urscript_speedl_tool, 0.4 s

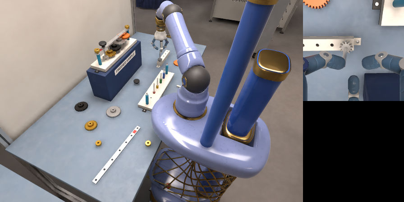R 60 686 1184, 0 100 -2, -81 -1 -58, 29, tips 0 -22 132, 19 11 133, -19 11 132. Base. Camera 822, 0 71 70, 100 0 0

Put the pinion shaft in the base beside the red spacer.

speedl(in_tool([-0.030, -0.027, 0.001, 0.00, 0.00, 0.00]), a=5)
rq_move(204)
set_thumb([0.000, 0.000, 0.000])
set_index([0.000, 0.000, 0.000])
set_middle([0.000, 0.000, 0.000])
set_base([0.000, 0.000, 0.000])
